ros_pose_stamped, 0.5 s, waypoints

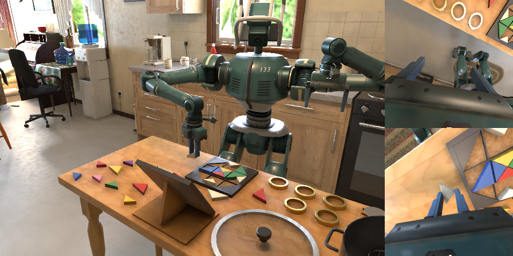R 401 -138 59, -1 0 -100, 42 91 -1, 28. L 255 318 282, 0 0 -100, 0 -100 0, 110. Base. Camera 1368 364 590, -82 -44 -36, -46 89 -1
right_pose: {position: {x: 0.4013, y: -0.1381, z: 0.0586}, orientation: {x: -0.216, y: -0.976, z: 0.003, w: 0.003}}
right_gripper: {position: 0.0284}
left_pose: {position: {x: 0.2547, y: 0.3184, z: 0.2823}, orientation: {x: -1.000, y: 0.000, z: -0.001, w: 0.000}}
left_gripper: {position: 0.1100}
base: {forward: 0.0000, left: 0.0000, turn_left: 0.000}

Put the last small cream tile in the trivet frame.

right_pose: {position: {x: 0.4236, y: -0.0748, z: 0.0527}, orientation: {x: -0.094, y: -0.996, z: -0.003, w: 0.001}}
right_gripper: {position: 0.0257}
left_pose: {position: {x: 0.2546, y: 0.3184, z: 0.2822}, orientation: {x: -1.000, y: 0.000, z: 0.000, w: 0.000}}
base: {forward: -0.0001, left: -0.0001, turn_left: 0.000}
